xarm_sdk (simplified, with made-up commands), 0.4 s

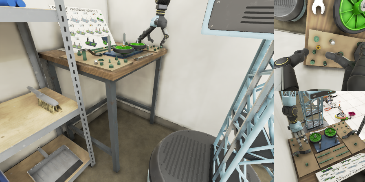R 511 -387 859, 7 0 -100, 99 9 7, 51, tips 0 -46 173, 30 124 157, 0 28 160, -30 123 159. Base. Camera 146 586 1012, 40 -78 -49, -88 -48 3
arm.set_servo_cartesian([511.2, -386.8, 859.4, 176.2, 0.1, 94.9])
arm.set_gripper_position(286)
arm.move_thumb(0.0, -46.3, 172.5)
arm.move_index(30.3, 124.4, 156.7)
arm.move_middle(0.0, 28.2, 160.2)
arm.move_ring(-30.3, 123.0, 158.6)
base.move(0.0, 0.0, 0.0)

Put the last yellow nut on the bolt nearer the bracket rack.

arm.set_servo_cartesian([511.4, -386.8, 848.6, 176.2, 0.2, 94.9])
arm.set_gripper_position(166)
arm.move_thumb(0.0, -29.7, 158.1)
arm.move_index(30.3, 124.6, 156.6)
arm.move_middle(0.0, 22.9, 160.1)
arm.move_ring(-30.3, 124.8, 157.3)
